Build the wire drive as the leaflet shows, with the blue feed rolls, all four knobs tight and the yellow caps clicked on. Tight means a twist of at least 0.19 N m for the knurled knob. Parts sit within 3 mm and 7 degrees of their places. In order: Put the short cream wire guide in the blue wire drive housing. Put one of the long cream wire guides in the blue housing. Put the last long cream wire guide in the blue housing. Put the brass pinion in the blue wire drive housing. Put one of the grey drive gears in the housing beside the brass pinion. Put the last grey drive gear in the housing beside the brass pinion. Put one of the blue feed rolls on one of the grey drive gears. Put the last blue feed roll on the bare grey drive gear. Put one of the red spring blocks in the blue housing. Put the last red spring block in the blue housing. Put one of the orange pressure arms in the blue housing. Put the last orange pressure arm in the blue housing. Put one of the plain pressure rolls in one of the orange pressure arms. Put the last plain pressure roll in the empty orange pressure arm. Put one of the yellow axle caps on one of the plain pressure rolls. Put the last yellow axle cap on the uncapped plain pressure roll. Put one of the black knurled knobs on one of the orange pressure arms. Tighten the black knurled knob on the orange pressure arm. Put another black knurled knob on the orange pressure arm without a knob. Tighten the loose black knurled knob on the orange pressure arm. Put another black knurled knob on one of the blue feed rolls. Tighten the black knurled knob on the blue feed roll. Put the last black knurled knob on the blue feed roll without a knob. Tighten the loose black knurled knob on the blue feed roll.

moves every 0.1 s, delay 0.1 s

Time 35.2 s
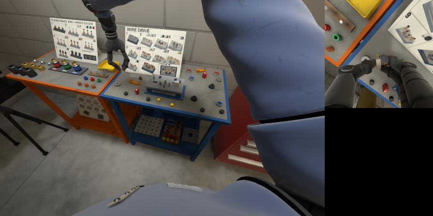C551 R434606421499600500594501535006t500484676i515512678m485514678e523493358

R532493474500544502500
R533498475500544501500
R533500477500545501500
R534500479500545501500
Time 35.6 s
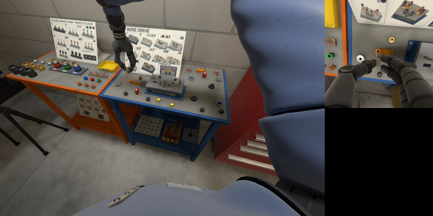C551 R446603412497600503598504479006t500484676i515512678m485514678e546494363

R536498481500545500500e539509504
R537498482501546500500e536507502
R537499482501546500500e534508502
R536500483501545499500e529502499
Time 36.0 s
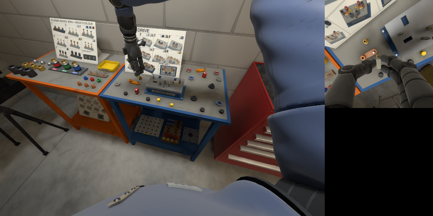C551 R463603404498600507557507418006t500484676i515512678m485514678e564497365

R536501487501544499500e521491494
R536500490501543499500e516475487
R536496493501542499500e511460479
R532495495500537499500e505461479
